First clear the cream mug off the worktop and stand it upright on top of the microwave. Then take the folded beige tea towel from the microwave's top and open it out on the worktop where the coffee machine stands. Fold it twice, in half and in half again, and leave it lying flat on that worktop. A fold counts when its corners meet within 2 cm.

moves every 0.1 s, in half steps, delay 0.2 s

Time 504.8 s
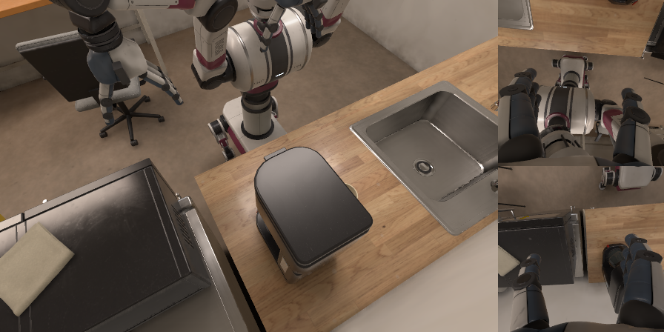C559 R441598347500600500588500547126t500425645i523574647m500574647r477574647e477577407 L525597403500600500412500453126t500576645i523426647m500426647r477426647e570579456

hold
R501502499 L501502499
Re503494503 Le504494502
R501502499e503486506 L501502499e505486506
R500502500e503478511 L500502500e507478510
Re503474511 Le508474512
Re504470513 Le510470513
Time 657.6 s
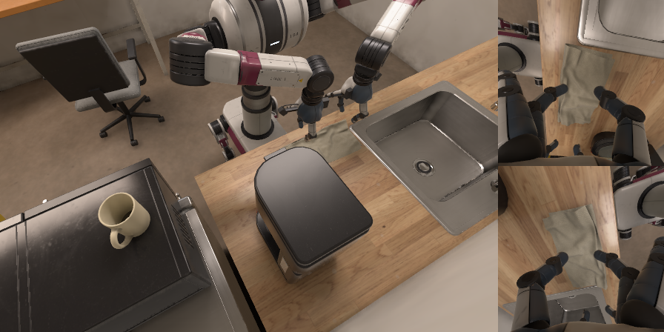C559 R542669383500600500475500597040t500470645i523603629m500528646r477603629e465593377 L584669401500600500554500416040t500530645i523402633m500472647r477398629e622590468

hold
hold
hold
L501502499
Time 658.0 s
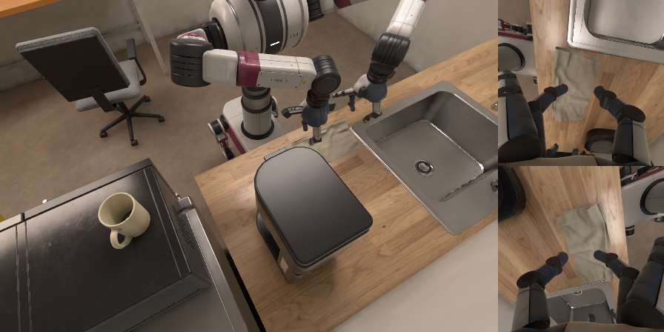C559 R544665377500600500477500597040t500470645i523603629m500528646r477603629e465594376 L589665398499600500555501416040t500530645i523402633m500472647r477398629e622591469

R499500499500502500500t500504500m500497500 L501500499500498500500t500496500m500504500
R495502491500508500500t500503500i500499501r500499501 L504500493500486500500t500497499m500505499r500501500
R491502481500516500500t500507499i500496503m500490498r500496504 L509502483500470500500t500497500m500503500r500500499
R489504477500520500500t500501500i500499500m500499500r500499500 L510506479500464500500t500496499m500505499r500500501
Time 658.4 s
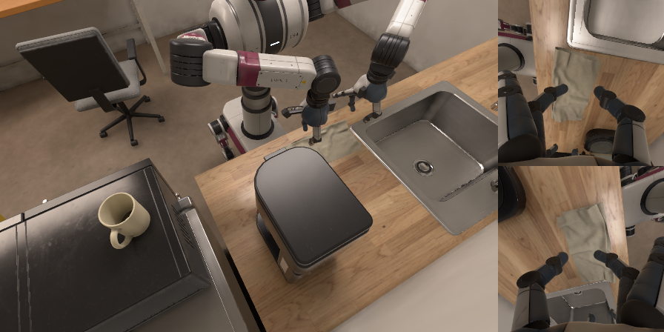C559 R544665377500600500478500598039t500471645i523603629m500528646r477603629e465594376 L589665398499600500555500417039t500529645i523402633m500472647r477398629e622591469

R491506479500522500500t500506498i500498501m500492498r500498501 L510508482500464500500t500492498i500499499m500511497r500502502
R492510480500522500500t500499500i500503498m500502501r500502498 L510510485500462500500t500498500i500496496m500502500r500499500
R493512481499520499500i500502499 L509512486500462500500t500501501i500498498m500497501
R495514483499520499500t500498501i500502499 L507514485500462500500i500495495
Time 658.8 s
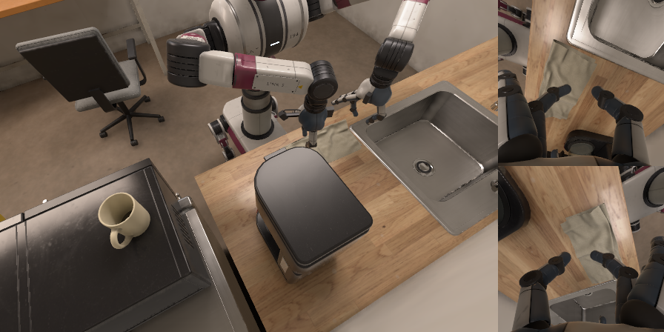C559 R542666372500600500491500600029t500475644i523600631m500522645r477600631e464594376 L591666394499600500573501432028t500525644i523402633m500479645r477398630e620590466

R495514486499522501500 L509516486499464499500
R496518487499522501500 L507516487499464499500
R497520489500520500500 L506518489500464500500
R497522489500520500500 L506522489500462500500
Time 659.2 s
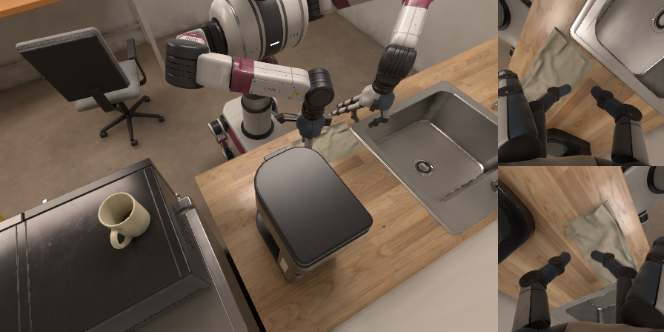C559 R540669369500600500507500600031t500474645i523603629m500523646r477602629e463594376 L593669391499600500590500455031t500525645i523403634m500477646r477397629e619591464

R499524490500520500500e503512494 L506524489500462500500
R500524494500520500500e503512494 L506526492500464500500
R500526494500522500500e502510496 L504526493500464500500
R500528494500522500500 L504528496500464500500
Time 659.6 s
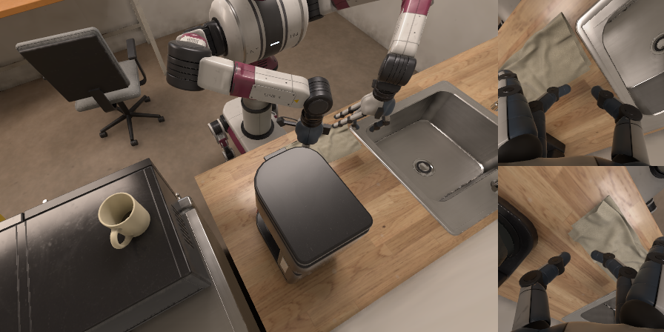C559 R540674366500600500523501597031t500474645i523603629m500523646r477602629e464596375 L594674389500600500598500482031t500525645i523402633m500476646r477397629e617591461

R500530494500520500500 L503530494500464500500
R502532496499520499500 L502532496500462500500
R500534497499520499500 L500534497499462501500
R500540500500516500500 L499538499499466501500
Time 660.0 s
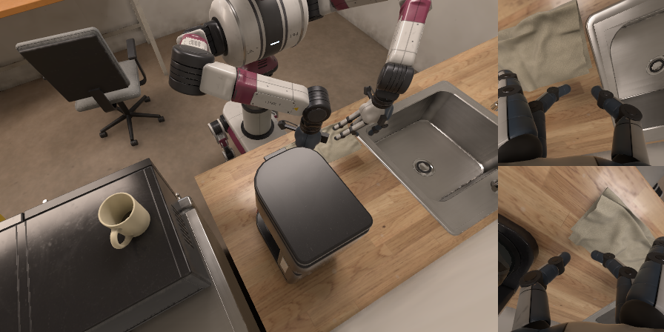C559 R540679365500600500536500593031t500474645i523603629m500523646r477602629e465598374 L595679387499600500600501506031t500525645i523402633m500476646r477397629e616593458

R504548502500512500500 L494546497500470500500
R506556503e514528492 L489558494500474500500
R507558504500502500500e514530492 L486558491500480500500
R506538503e511522495 L490538495500488500500
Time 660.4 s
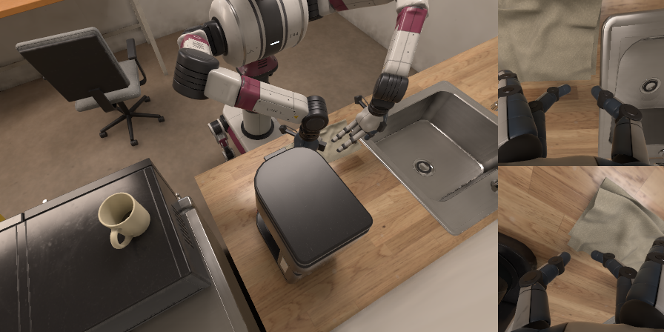C559 R540688365500600499549501587031t500474645i523603629m500523646r477602629e467601373 L595688387499600500594501535031t500525645i523402633m500476646r477397629e614595455

L496512498
hold
hold
hold
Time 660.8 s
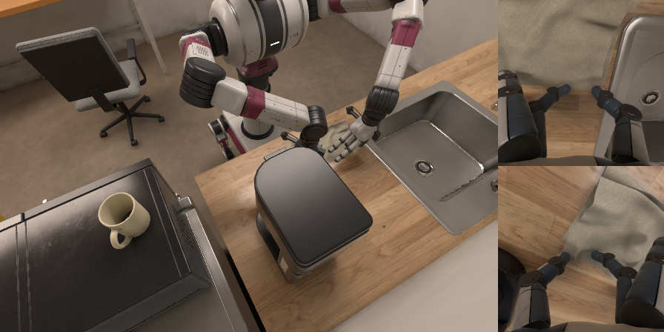C559 R542696365499600499550501587031t500474645i523603629m500523646r477602629e470605372 L593697386499600500590501544031t500525645i523402633m500476646r477397629e613598452

hold
R500508503 L498508504e506508500
R498514504 L498514504
R500516503 L500518503
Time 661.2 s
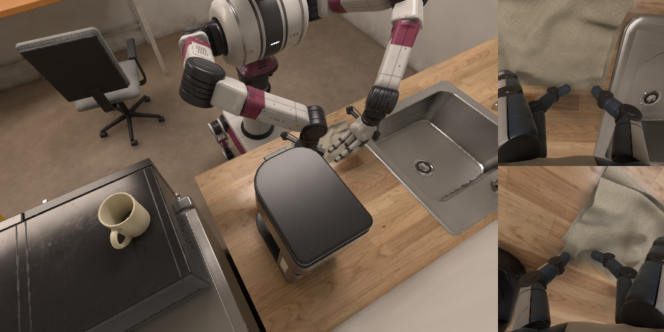C559 R541696365500600499550501587031t500474645i523603629m500523646r477602629e469605372 L593697385499600500590501544031t500525645i523402633m500476646r477397629e613598452

R500512500 L501512501
R500508500 L500510503
Rm500501501 L500510500
hold
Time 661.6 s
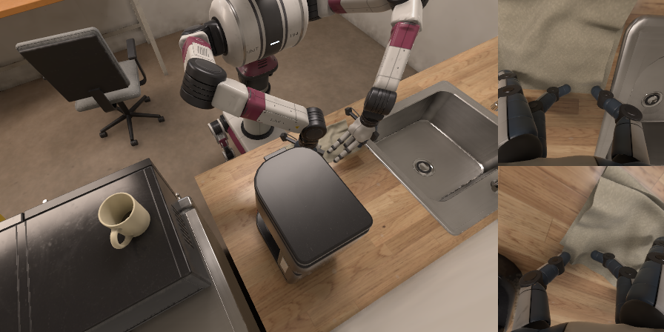C559 R541699366500600499550501587031t500474645i523603629m500523646r477602629e470606372 L592699386499600500590501544031t500525645i523402633m500476646r477397629e613600451

Rm500502501
Rt500504500m500498501 Lt500497501m500503501
Rt500505500m500497501 Lt500496500m500504500
R500506500 L499508499
R501506501t500505500m500496500 Lt500495500m500505500
Rt500505500m500496500 L499510499
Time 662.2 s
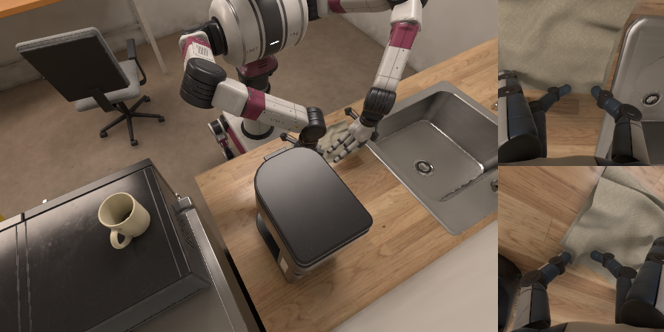C559 R541699366500600499550501587028t500476645i523603629m500522646r477602629e470606372 L592699386500600500590500544029t500524645i523402633m500478646r477397629e613600451

L497508500t500496500m500504500
R500506500t500504500m500496500 Lt500496500m500504500
R501506501t500504501 L499508499t500496500m500504500
Rt500504501m500497501 L499508499m500504500
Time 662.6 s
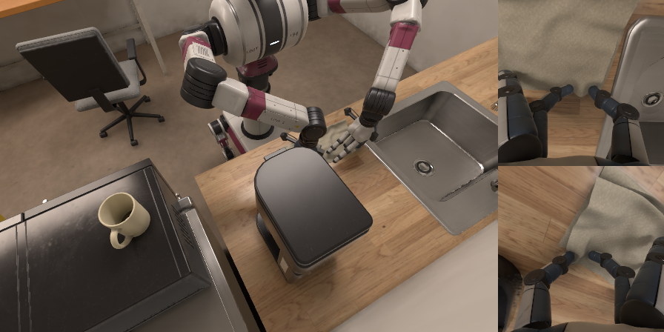C559 R542699367500600499550501587020t500481645i523603629m500519646r477602629e470606372 L592699386499600500590501544021t500520645i523402633m500481646r477397629e613600451

R500506500t500504500m500497501 L499508499t500496500m500504500
R501508501t500505500m500496501 Lt500497501m500504501
R501508501t500505500m500495500 L499508499t500497501m500504501
Rt500505500m500495500 Lt500497501m500505500
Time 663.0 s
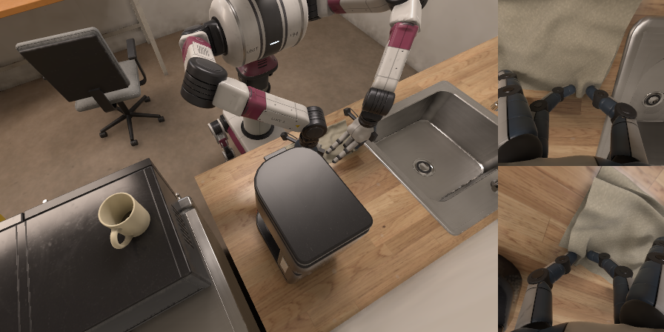C559 R542699367500600499550501587013t500485645i523603629m500516646r477602629e471606372 L591699386499600500590501544014t500516644i523402633m500484646r477397629e613600451

R500508500t500505500m500495500 L500510500t500496500m500506500
Rt500505500 L500510500t500495500m500506500
Rt500505500m500498500 Lm500503500
R499506501t500505500m500501500 L501508501t500496500m500500499
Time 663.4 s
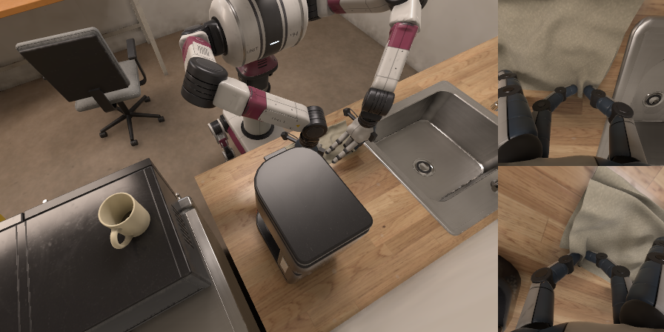C559 R542699367500600499550501587004t500491645i523603629m500512646r477602629e471606372 L591699385499600499590501544007t500513645i523402633m500488647r477397629e612600450

R496494504t500505500 L500496506t500496500
R494480508t500502499m500495499 L497482511t500496501
R493464515t500507496i500497502m500485494r500496504 L491462517t500496500
R490456521t500513492i500494505m500476489r500494505 L487452524t500495500
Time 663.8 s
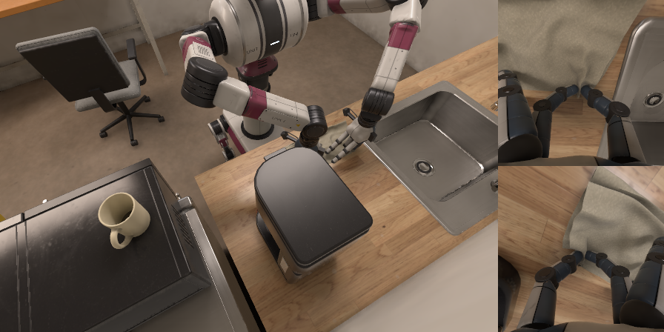C559 R542699368500600499550501587001t500494645i523603629m500513647r477602629e471606372 L591699385499600500590501544002t500509645i523402633m500488647r477397629e612599451

R488460522t500516491i500494505m500475487r500494505 L487456524t500497499m500504499
R490472518i500494505r500494505 L490468521t500492496i500497498m500514495r500503502
R495486510i500494505r500494505e493494501 L494482511t500487492i500501501m500523489r500506505
Ri500493505r500493505e496502498 Lt500485491i500504503m500525488r500506505
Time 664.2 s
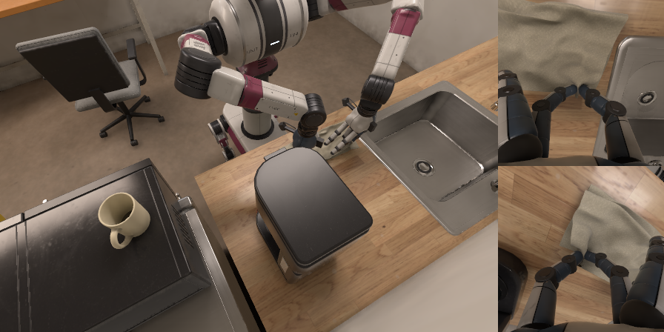C559 R540690372500600499550501587000t500495645i523598633m500512646r477597634e467599374 L588690390499600499590501544001t500505645i523402633m500487647r477397629e613593455

Ri500493505r500494504 Li500507505r500506505
Li500507505r500506505
Ri500495503r500495503 Li500507504r500507505
Ri500497502r500495503 Li500507504r500507505
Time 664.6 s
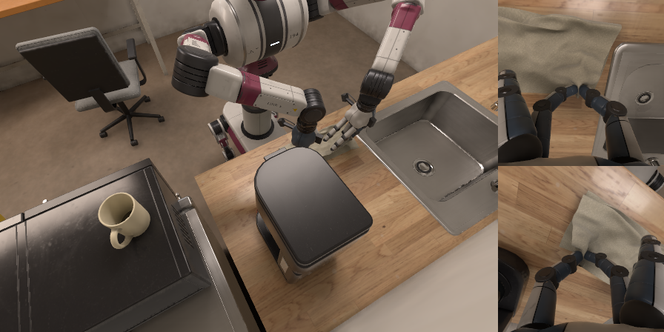C559 R539688373500600499550501587000t500495645i523591639m500512646r477590639e466599374 L587687392499600500590501544000t500505645i523405636m500488646r477403634e613591457

Rr500495503 Li500507504
Ri500498501r500496502 Li500507504r500504503
Ri500499500 Li500507504
R500502500r500498501 L500502500r500501500
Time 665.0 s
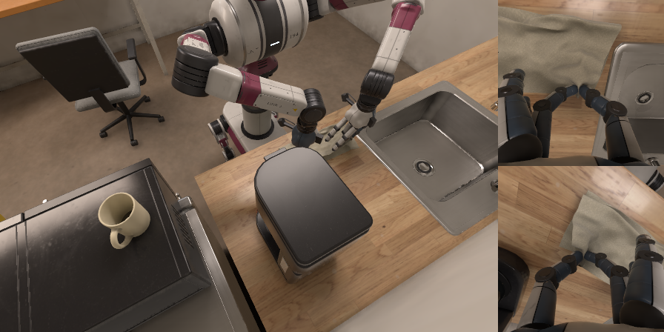C559 R539688373500600499550501587000t500495645i523587641m500512646r477585642e466599374 L587687392499600500590501544000t500505645i523414641m500488646r477411640e613591457

Ri500498501r500497501 Li500504502r500499499
Ri500496502
hold
Rt500515492r500497501 Li500501500
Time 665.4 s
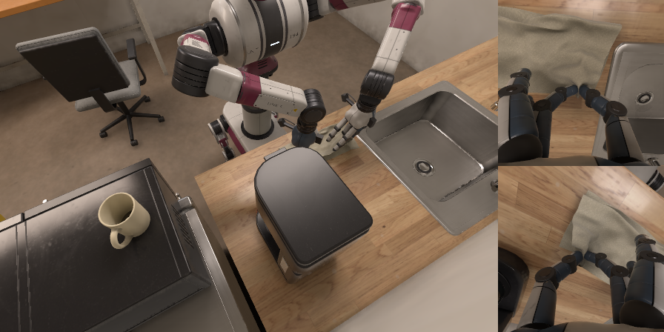C559 R539688373500600499550501587000t500495645i523585642m500512646r477582643e467599374 L587688391499600500590501544000t500505645i523420644m500488646r477415642e613591457

Ri500498501 Li500501500
Ri500498501
hold
hold
Ri500499500
hold
Ri500499500
Ri500499500
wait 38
R492478518 L494474514
R485456534 L486448529
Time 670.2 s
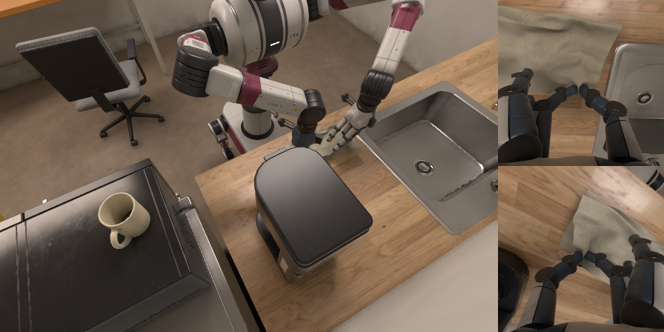C559 R539689373500600499550501587000t500495645i523578645m500511646r477578645e467599374 L587688391499600500590501544000t500505645i523422645m500488646r477416643e613591457

R480446543 L481436538
R482450542e478470512 L481442538
R485456534e477474511 L485450531
R486460529e483478511 L487454527
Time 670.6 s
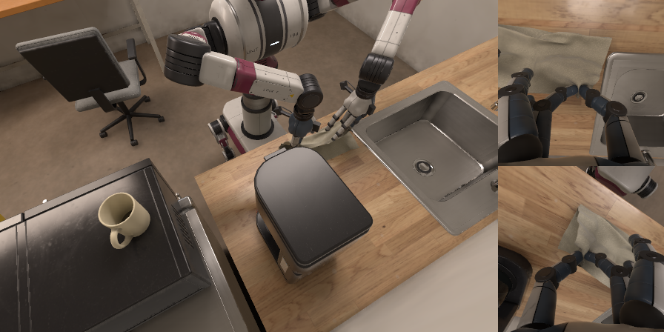C559 R536680380500600499550501587000t500495645i523578645m500511646r477578645e463593376 L584677398499600499590501544000t500505645i523422645m500488646r477416643e613585462

R488462531 L488454528
R489464529 L489458527
R494478517 L494474517
hold
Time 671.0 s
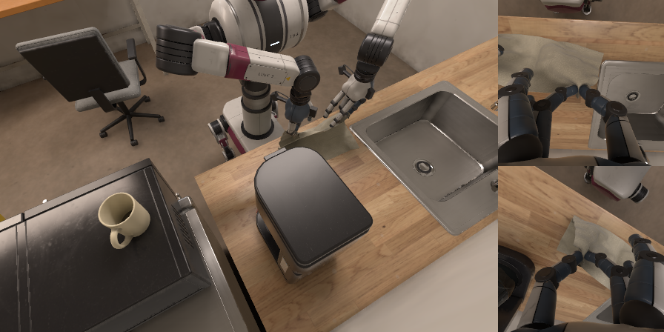C559 R534671387500600499550501587000t500495645i523578645m500511646r477578645e459588379 L582667404499600499590501544000t500505645i523422645m500488646r477416643e613579470

hold
hold
hold
hold
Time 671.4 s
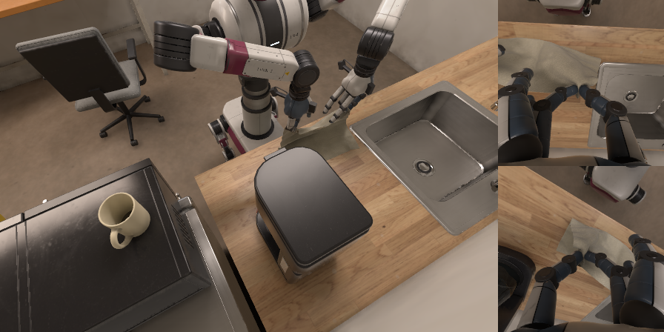C559 R533669388500600499550501587000t500495645i523578645m500511646r477578645e458586380 L581665405499600500590501544000t500505645i523422645m500488646r477416643e613577472

R500500500
R500498500
hold
hold
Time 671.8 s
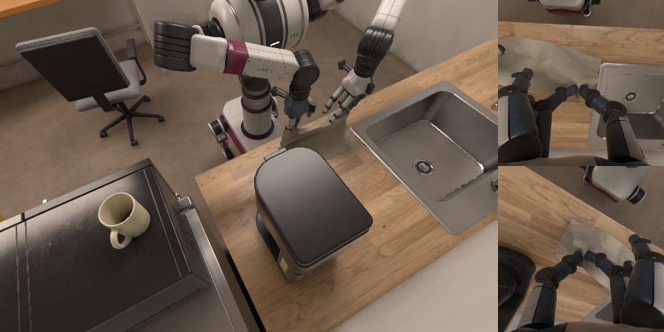C559 R533669388500600499550501587000t500495645i523578645m500511646r477578645e458586380 L581665405499600500590501544000t500505645i523422645m500488646r477416643e613577472

hold
hold
hold
hold
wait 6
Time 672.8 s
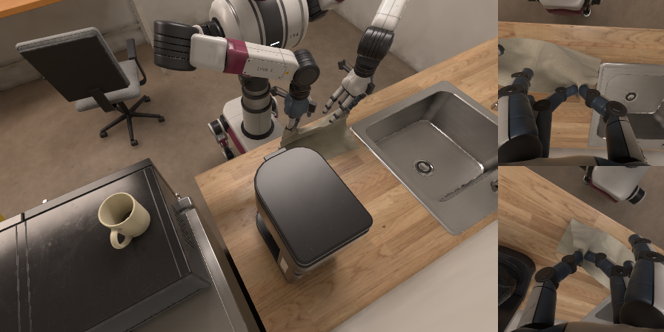C559 R533669388500600499550501587000t500495645i523578645m500511646r477578645e458586380 L581665405499600500590501544000t500505645i523422645m500488646r477416643e613577472

hold
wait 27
R492500518 L491500520
R485502536 L482502539
R480504543 L479502548
